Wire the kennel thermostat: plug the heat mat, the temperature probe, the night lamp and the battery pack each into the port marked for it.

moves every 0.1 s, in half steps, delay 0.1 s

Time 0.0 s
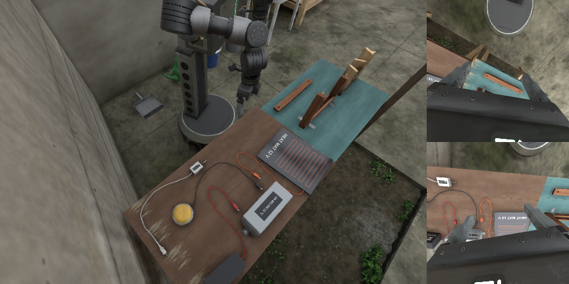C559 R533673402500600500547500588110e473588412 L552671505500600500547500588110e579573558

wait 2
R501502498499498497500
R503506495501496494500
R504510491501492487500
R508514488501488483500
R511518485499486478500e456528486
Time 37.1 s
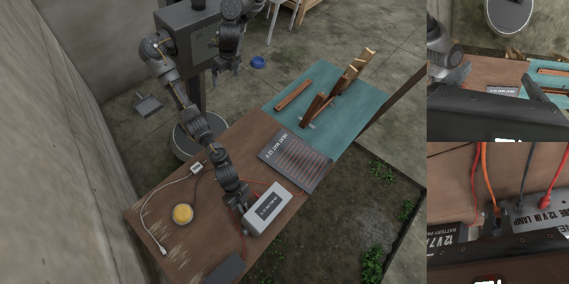C559 R535731305539583461571500570013e483706394 L514671434500600500578500563110e560573471

R508500497 L505502498
R504500502
R503500504
R502500505
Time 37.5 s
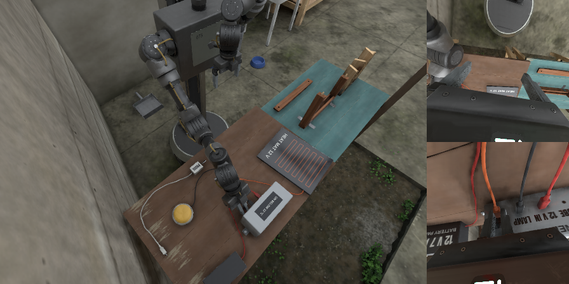C559 R535731305539583460571500570013e482707395 L514671433500600500578500563110e560573471

R500500504 L499498502
hold
hold
L500500500
hold
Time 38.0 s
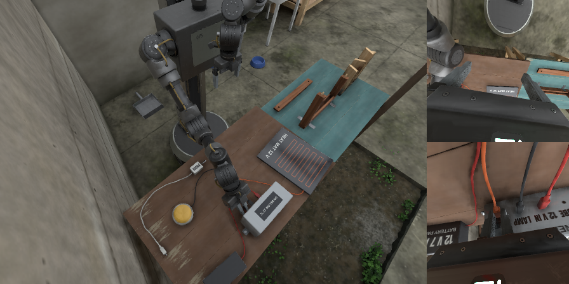C559 R535731305539583460571500570013e482707395 L514671433500600500578500563110e560573471

R499498502500500500500
hold
hold
hold
R499498502500500500517
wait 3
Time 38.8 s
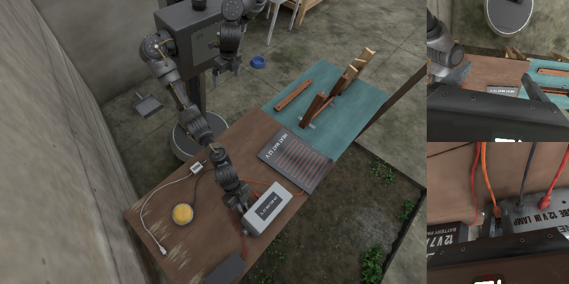C559 R535731305539583460571500570029e482707395 L514671433500600500578500563110e560573471

R497496501
R494482508497500496500
R481466509494500493500
R456456504493500492500
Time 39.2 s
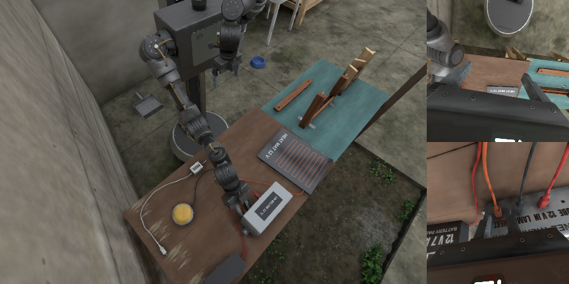C559 R534729306540582459571500570030e482708396 L514671433500600500578500563110e560573471

R430460485494502495500
R409476468497504496500
R397492452498506499500 L500500500
R392496447500506500500
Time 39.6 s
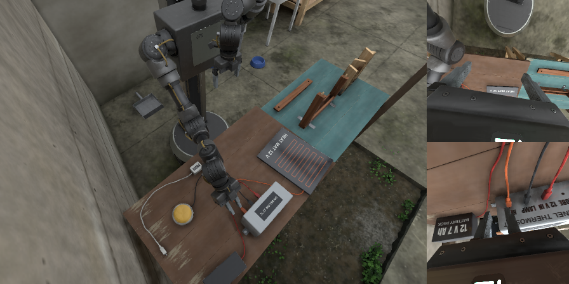C559 R520722302543579455573500569030e479710395 L514671433500600500578500563110e560573471

R392498447500506500500
R391496449500508500500
R391498449
R390496446500508500500
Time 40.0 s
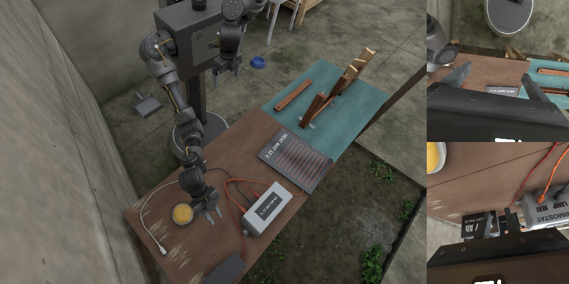C559 R500722292541579453575500566030e473707389 L514671433500600500578500563110e560573471

R392498447500506500500
R392498447500506500500
R390504446499506502500
R390510446
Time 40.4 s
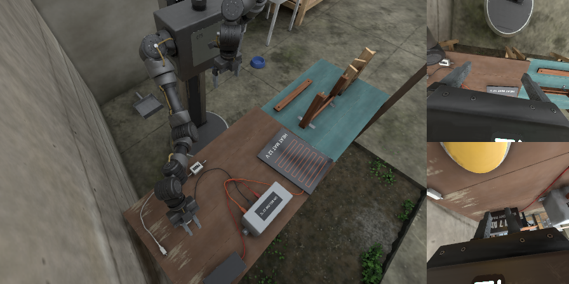C559 R480722282539579452578499563030e466702380 L514671433500600500578500563110e560573471

R393518450500504500500
R399524452
R411526458500502500500
R433524469
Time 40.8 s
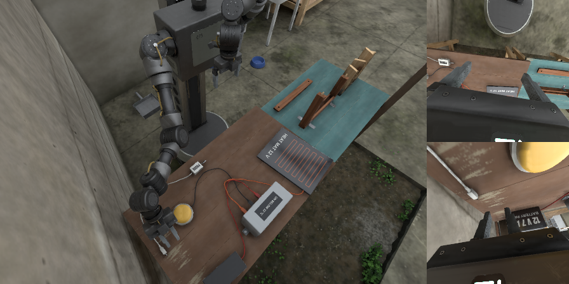C559 R460726272538579452579499561030e454697372 L514671433500600500578500563110e560573471

R458516482
R479506492
hold
R500498500
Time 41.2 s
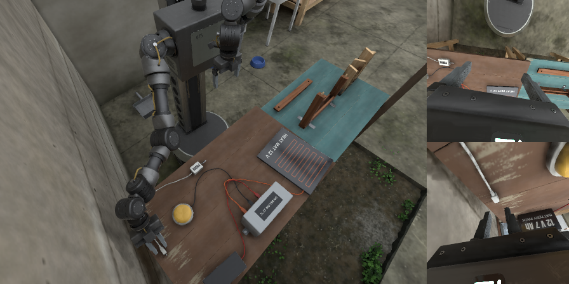C559 R452728268538579451579500561030e450695370 L514671433500600500578500563110e560573471

R500500500
hold
hold
hold
R503510499
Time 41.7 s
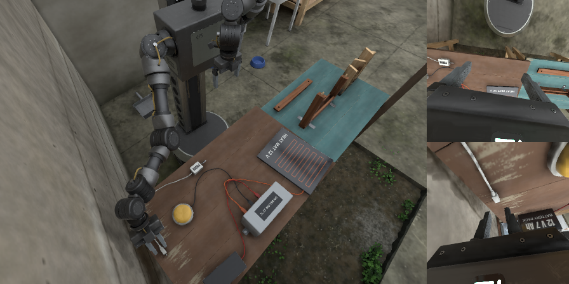C559 R452728268538579451579500561030e450695370 L514671433500600500578500563110e560573471

R504522497
R504538497
R504544495
R504542497
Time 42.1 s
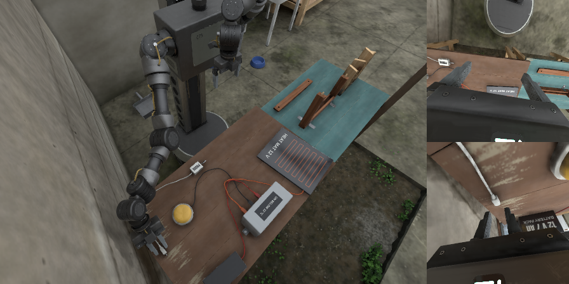C559 R453733268538579451579500561030e449696370 L514671433500600500578500563110e560573471

R501532498
R500518500
hold
hold
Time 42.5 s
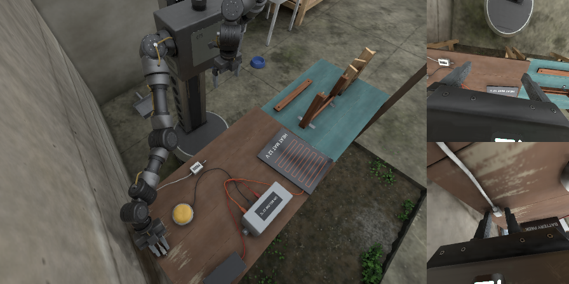C559 R453739267538579451579500561030e448696370 L514671433500600500578500563110e560573471

R500498500500500500470
hold
hold
hold
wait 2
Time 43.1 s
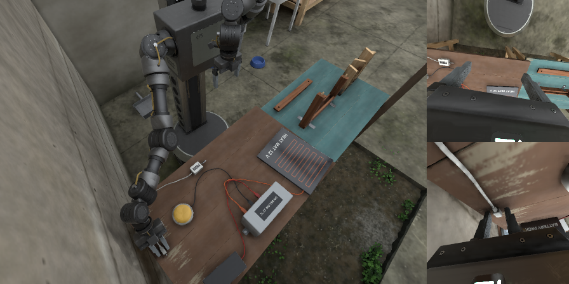C559 R453739267538579451579500561020e448696370 L514671433500600500578500563110e560573471

hold
hold
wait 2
R501484503
R501464507
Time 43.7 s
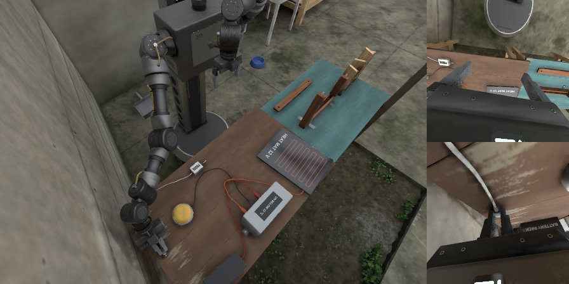C559 R453739267538579451579500561013e448696370 L514671433500600500578500563110e560573471

R504434511
R508412517
R521398530498498499500
R533402547498496499500
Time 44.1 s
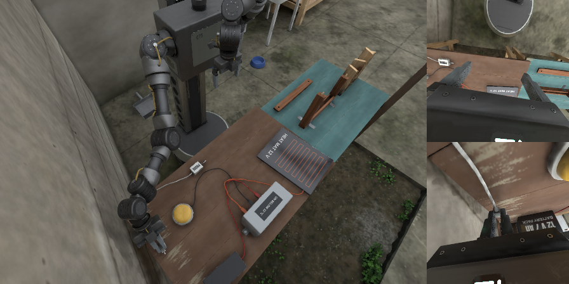C559 R454726269538579451579500561013e453696371 L514671433500600500578500563110e560573471

R551422566496494498500
R565446579497492496500
R576468587495490496500
R581480591496488494500
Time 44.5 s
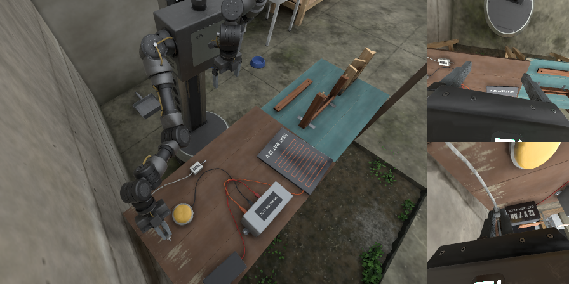C559 R463712282541577450577501564013e465701379 L514671433500600500578500563110e560573471

R583492592497490496500
R584496588497490496500
R589500584e550536572
R593504579499494497500e539536571
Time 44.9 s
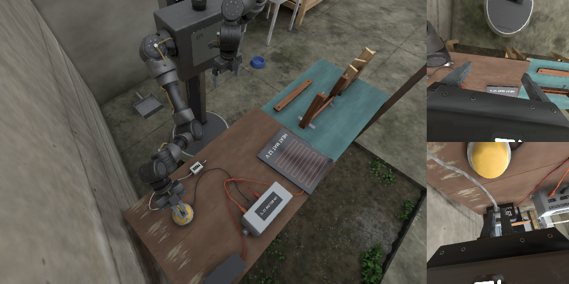C559 R479710299546574451573501568013e478707392 L514671433500600500578500563110e560573471

R596512574502496501500e527540570
R598516568502496501500e519536564
R601518563504498502500
R604518560
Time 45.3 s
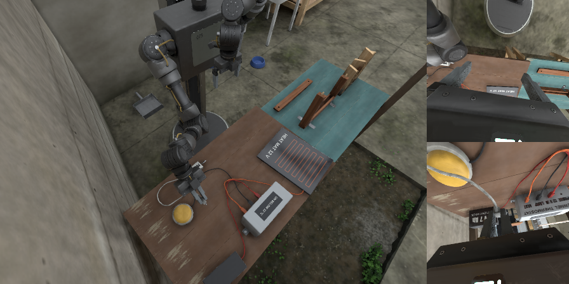C559 R497712313546575452571501570013e481715404 L514671433500600500578500563110e560573471

R603518559504498502500
R603518559504498502500
R602518561
R604518560504500502500
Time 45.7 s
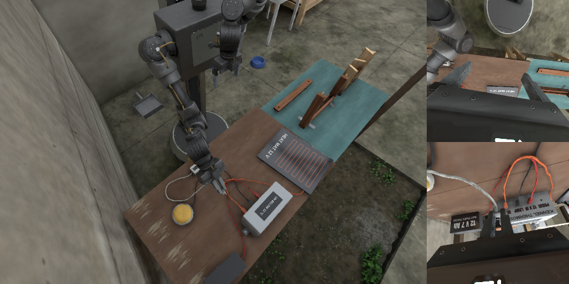C559 R516715324545577454571500570013e477720411 L514671433500600500578500563110e560573471

R603518559
R602520555503500504500
R602530546
R601542530504498502500
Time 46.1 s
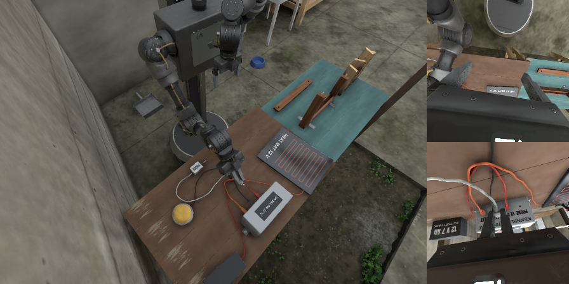C559 R535719335543578455572501570013e473722410 L514671434500600500578500563110e560573471

R593554504
R583556479
R562542467
R542522467
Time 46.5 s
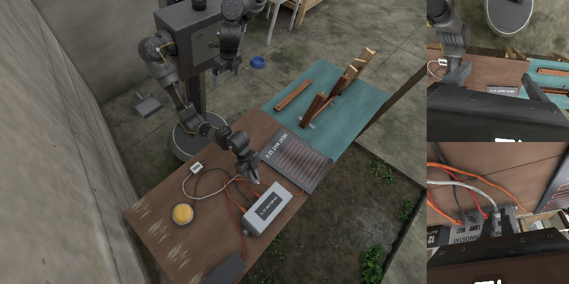C559 R552729336543579457571500570013e478718407 L514671434500600500578500563110e560573471

R522506477
hold
hold
hold
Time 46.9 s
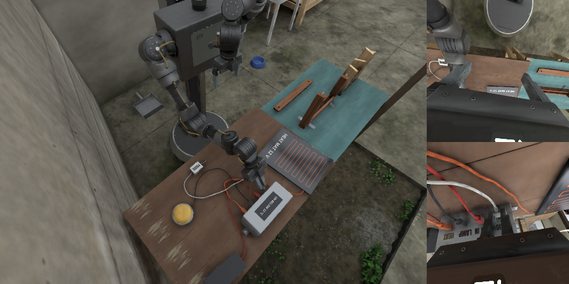C559 R556731332543579457571500571013e480716405 L514671433500600500578500563110e560573471

hold
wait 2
R502500496
R506500492
R510500489
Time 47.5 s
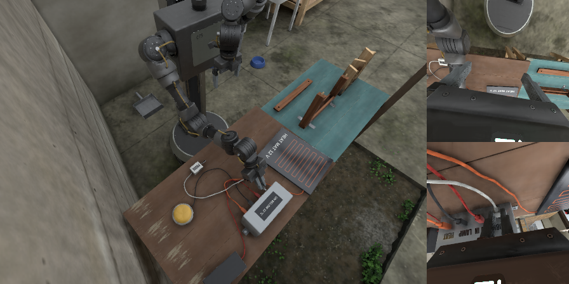C559 R557731332543579457571500571013e480716405 L514671434500600500578500563110e560573471

R511498492
R510500493
R511500492
R512500488
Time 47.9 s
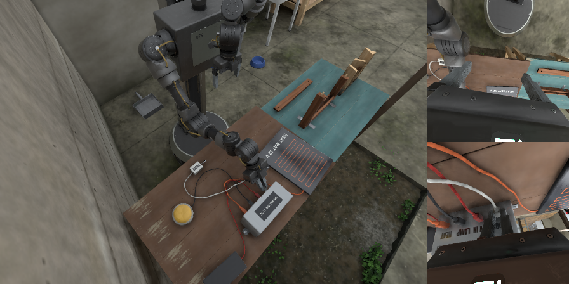C559 R558731330543579457571500570013e481714404 L514671434500600500578500563110e560573471

R515500487498500499500
R516502485
R515502487
R514500489
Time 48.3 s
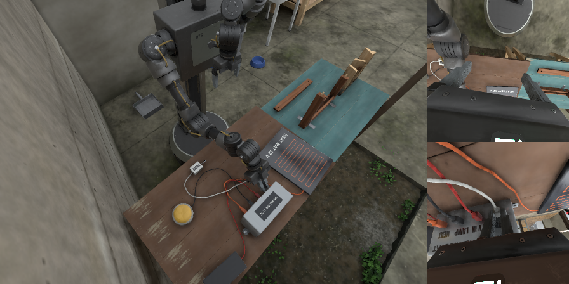C559 R559731329543579457571500570013e482713403 L514671434500600500578500563110e560573471

hold
hold
hold
hold
R507502494
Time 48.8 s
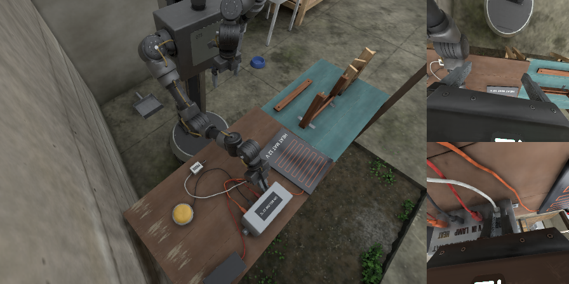C559 R559730329542580457571500570013e482712402 L514670434500600500578500563110e560573471

R502502501
R498502504
hold
R498500504
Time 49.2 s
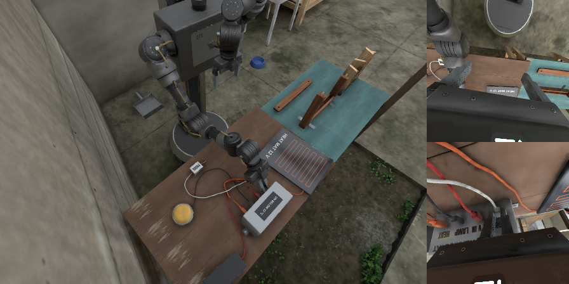C559 R559731329543578456571500570013e481714403 L514671433500600500578500563110e560573471

R498500504
hold
hold
hold
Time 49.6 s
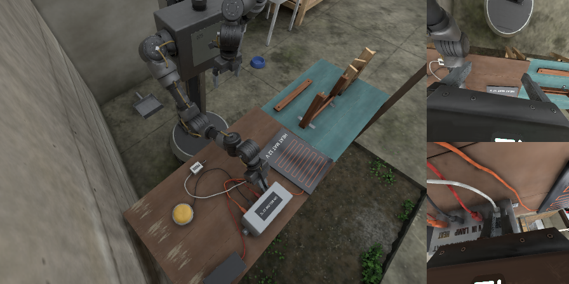C559 R559731329544578456571500570013e481714403 L514671433500600500578500563110e560573471

R499498502500500500500
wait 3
R500498500
hold
hold
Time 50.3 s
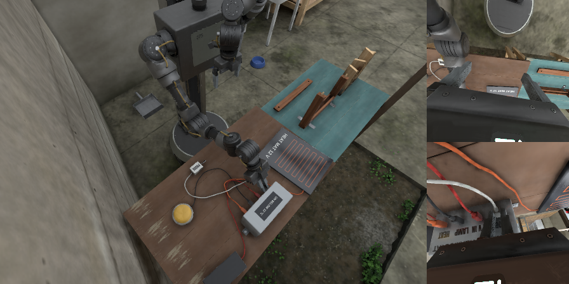C559 R559731329544578456571500570013e481714403 L514671434500600500578500563110e560573471

hold
R499500502500500500515
R499500502498500499513
hold
R500500500500500500500
R500498500
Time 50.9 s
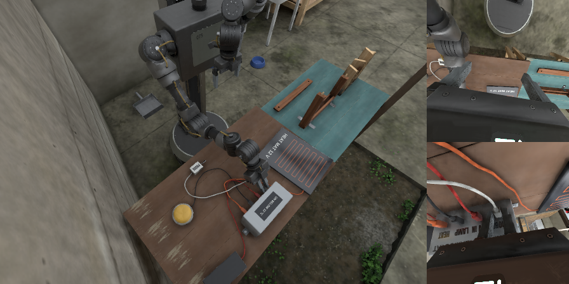C559 R559731329544578455571500570026e481714403 L514671433500600500578500563110e560573471

hold
R499496502
R494488508502500501500
R484476515502500501540
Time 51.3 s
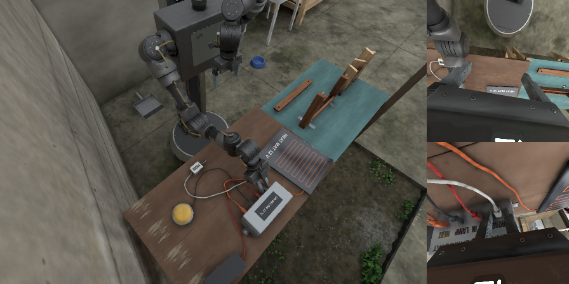C559 R559730330544578456571500570026e481714403 L514671433500600500578500563110e560573471

R466464521500500500540
R445458523498500499540
R422466521498500499540
R407476518500500500540
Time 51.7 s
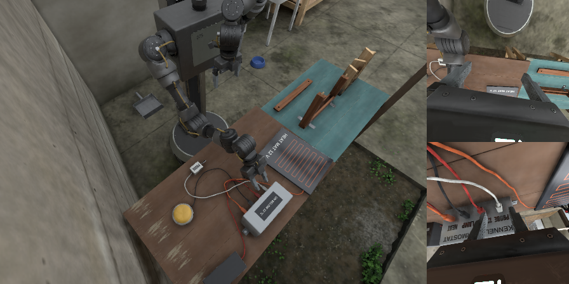C559 R552723333544578456571500570062e477718406 L514671433500600500578500563110e560573471

R403488514500500500540
R413490512500500500527
R431492510
R453494507
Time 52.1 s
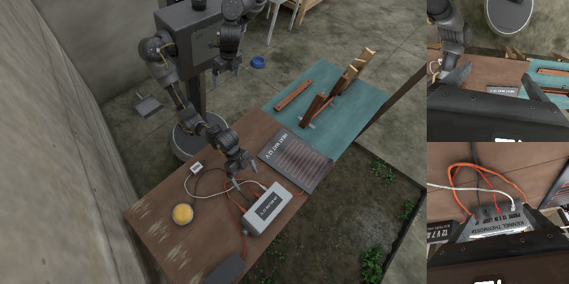C559 R534720336545578455571500571110e474723413 L514671433500600500578500563110e560573471

R476498504
R491500500
hold
hold
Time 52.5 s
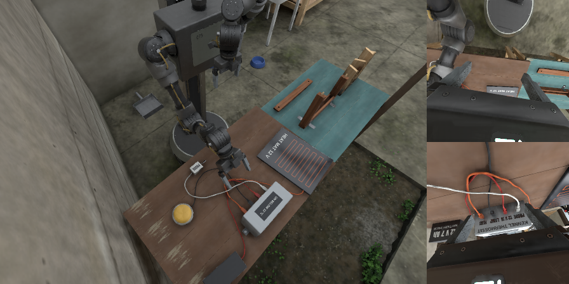C559 R530720336544578455571500571110e474724414 L514671433500600500578500563110e560573471

hold
hold
hold
R497500501
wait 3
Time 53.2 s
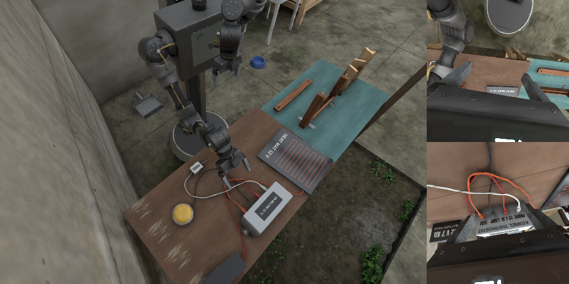C559 R530720336544578455571500570110e473724414 L514671433500600500578500563110e560573471

hold
hold
hold
hold
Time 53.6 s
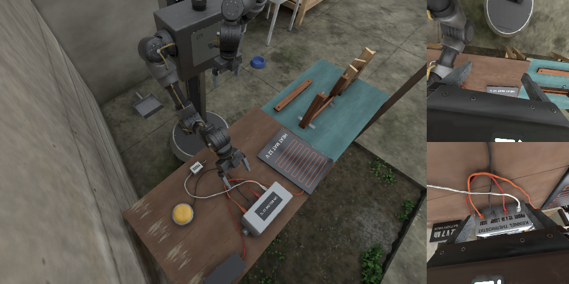C559 R530720336544578455571500570110e473724414 L514671433500600500578500563110e560573471

hold
hold
hold
hold
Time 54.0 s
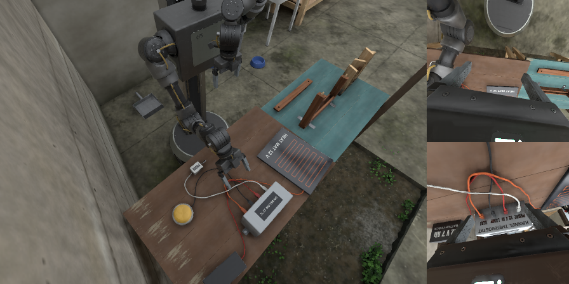C559 R530720337544578455571500570110e473724414 L514671433500600500578500563110e560573471

done
